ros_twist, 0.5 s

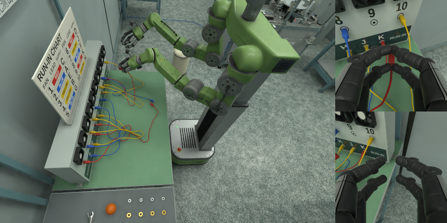R 619 -345 217, 78 28 -56, 34 -94 0, 15, tips 18 -16 147, 18 15 147, -18 16 146, -18 -16 147. L 626 -154 174, 75 -27 -61, -34 -94 -1, 0, tips 18 4 145, 18 -5 145, -18 -6 146, -18 9 146. Base. Camera 472 711 941, -13 -55 -82, -99 7 11

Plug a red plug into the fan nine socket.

right_twist: {linear: {x: 0.000, y: 0.000, z: 0.000}, angular: {x: 0.00, y: 0.00, z: 0.00}}
right_gripper: {position: 0.015}
right_thumb: {thumb_x: 0.000, thumb_y: 0.000, thumb_z: 0.000}
right_index: {index_x: 0.000, index_y: 0.000, index_z: 0.000}
right_middle: {middle_x: 0.000, middle_y: 0.000, middle_z: 0.000}
right_ring: {ring_x: 0.000, ring_y: 0.000, ring_z: 0.000}
left_twist: {linear: {x: 0.085, y: 0.006, z: -0.012}, angular: {x: -0.06, y: -0.24, z: 0.54}}
left_gripper: {position: 0.000}
left_thumb: {thumb_x: 0.000, thumb_y: 0.000, thumb_z: 0.000}
left_index: {index_x: 0.000, index_y: 0.000, index_z: 0.000}
left_middle: {middle_x: 0.000, middle_y: 0.000, middle_z: 0.000}
left_ring: {ring_x: 0.000, ring_y: 0.000, ring_z: 0.000}
cmd_vel: {linear: {x: 0.000, y: 0.000}, angular: {z: 0.000}}
